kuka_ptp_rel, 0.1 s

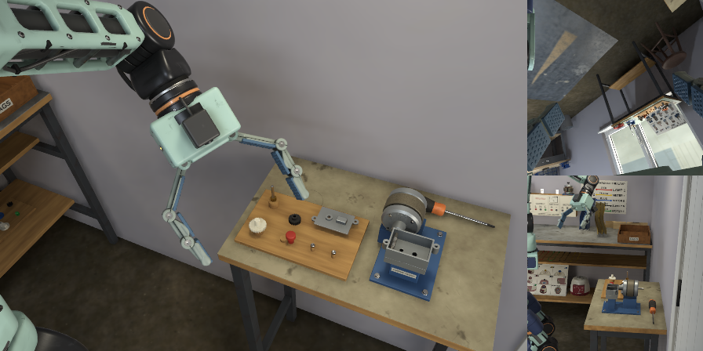R joints 87 -1 76 120 143 -86 142, 252 -217 312, -45 -53 -72, 65 -75 15, 138. Torso joints 330. Base. Camera -95 -310 773, 69 15 -71, 14 -99 -8

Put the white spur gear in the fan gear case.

PTP_REL {A1 -0.01, A2 0.41, A3 -0.79, A4 1.19, A5 -3.43, A6 3.78, A7 -6.66}
